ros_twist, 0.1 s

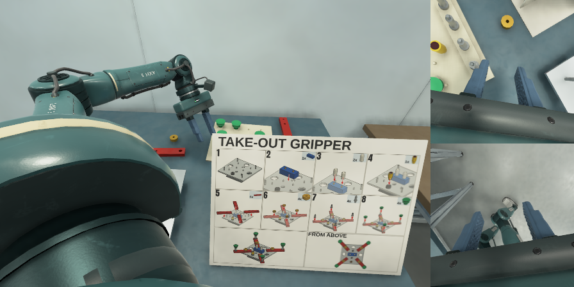R 309 -421 167, 0 0 -100, -68 -73 0, 60. L 396 480 125, 3 -54 -84, -100 -8 1, 40. Base. Head 50 40. Camera 84 65 524, 49 59 -64, 76 -64 0

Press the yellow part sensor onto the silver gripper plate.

right_twist: {linear: {x: 0.000, y: 0.000, z: 0.000}, angular: {x: 0.00, y: 0.00, z: 0.00}}
right_gripper: {position: 0.060}
left_twist: {linear: {x: 0.268, y: -0.038, z: -0.045}, angular: {x: 0.12, y: 0.05, z: 0.60}}
left_gripper: {position: 0.040}
cmd_vel: {linear: {x: 0.000, y: 0.000}, angular: {z: 0.00}}
head: {pan: 0.00, tilt: 0.00}
